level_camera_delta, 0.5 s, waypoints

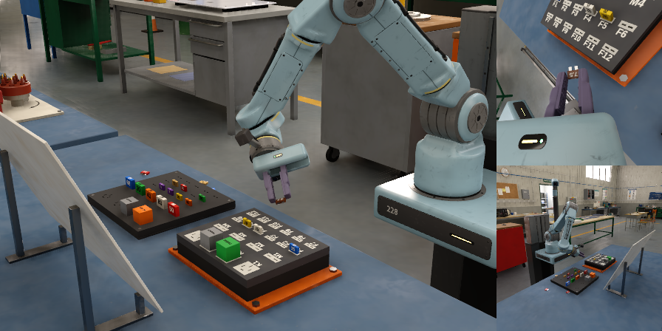R 39 467 1098, 12 54 -83, -95 31 7, 18. Base. Camera 537, -1 35 94, 100 2 0

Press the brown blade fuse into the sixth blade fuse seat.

R492488490495560465482 B500500500
